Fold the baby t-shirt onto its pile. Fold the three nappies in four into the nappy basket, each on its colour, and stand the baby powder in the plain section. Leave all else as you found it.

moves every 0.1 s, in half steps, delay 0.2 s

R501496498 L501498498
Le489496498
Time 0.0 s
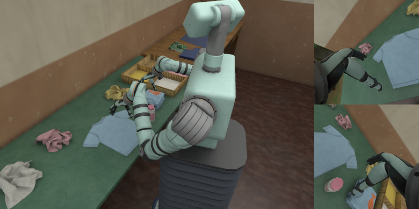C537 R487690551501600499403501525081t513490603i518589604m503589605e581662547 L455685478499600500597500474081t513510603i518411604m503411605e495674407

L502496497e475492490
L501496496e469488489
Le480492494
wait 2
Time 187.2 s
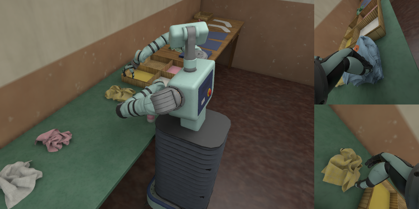C537 R450709618500600499409501542057t513505605i517574606m503574605e534633632 L505731575499600501509501400000t512465605i518458605m503459605e456693496

hold
Lm501504498
Lt502488496
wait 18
Lt502490497i499505498m500501499
Lt502503500i500493502m499489502
Lt501518500i500479502m499479501
Lt502522500i501474501m499472501
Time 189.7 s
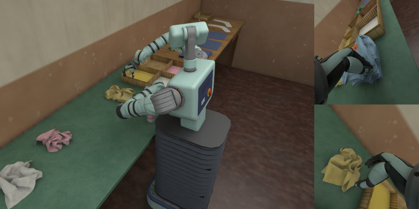C537 R450709618500600499409501542057t513505605i517574606m503574605e534633632 L505733575499600501509501400000t511464605i518460605m503461606e457694496

Lt501521500i500480500m501482500
Lt500513499i500487498m501488498
Lt500507499i499494499
hold
hold
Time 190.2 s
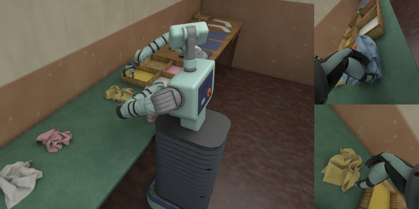C537 R450709618500600499409501542057t513505605i517574606m503574605e534633632 L505733575499600501509501400040t513487605i518435606m503434606e457694496

hold
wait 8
L499492497
L499484497
L499476497
L499472497
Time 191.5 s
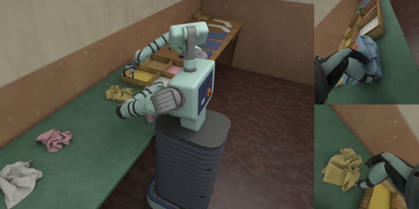C537 R450709618500600499409501542057t513505605i517574606m503574605e534633632 L505732575499600501509501400044t513489604i518433605m503432605e457694496

L498472499
L498474496
L498478496
L499484497
L501490498
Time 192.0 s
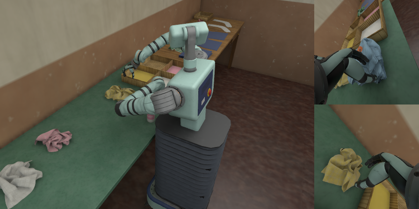C537 R450709618500600499409501542057t513505605i517574606m503574605e534633632 L504725575499600501509501400044t513489604i518432605m503432605e455691497

hold
hold
hold
R501496496e506530509
Re513558516
Re518568517
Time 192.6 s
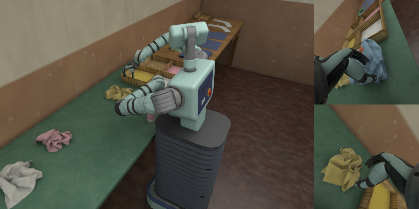C537 R449709618500600499409501542057t513505605i517574606m503574605e534633632 L504724575499600501509501400044t513489604i518432605m503432605e455690497

Re517570511
Re514572507
Re511574502
Re508580498 L501498496
Re507580493
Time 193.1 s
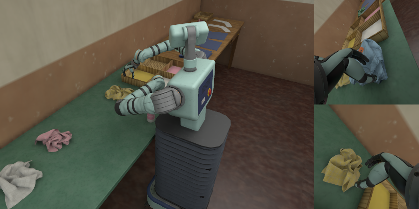C537 R450709618501600499409501542057t513505605i517574606m503574605e539650636 L504724575499600501509501400044t513489604i518432605m503432605e455689497

Re503582488
Re499584480
Re497570479
hold
hold
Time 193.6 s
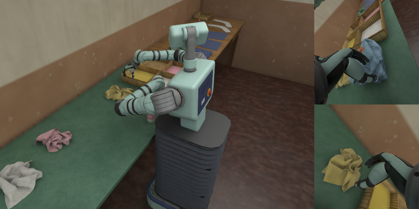C537 R450709618501600499409501542057t513505605i517574606m503574605e540672634 L504724575499600501509501400044t513489604i518432605m503432605e455690497

hold
R506496492500492500500t500502499i500496500m500495500 Lt500495500i500505500m500504500
R513498485500484500500t500507499i500491500m500490500 L500496500500504500500t500494500m500505500
R519498479500478500500t500510500i500489500m500488500 L501496503500506500500i500505500
R522498474500472500500t500512500i500489500m500489500 L501496503501506498500t500496500i500505500m500505500
